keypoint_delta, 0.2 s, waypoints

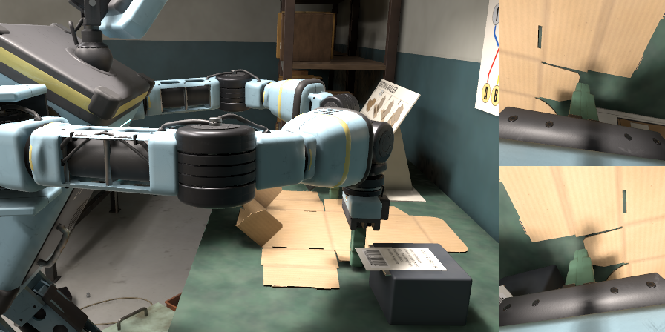R 191 372 774, 0 100 -2, 6 2 100, 0. L 210 371 1122, 0 100 2, 5 -2 100, 0. Base. Camera 1253, 0 26 97, 100 -1 0

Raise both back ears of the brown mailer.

R499486505500500499500500508 L498487494501500500500500491 B500500500
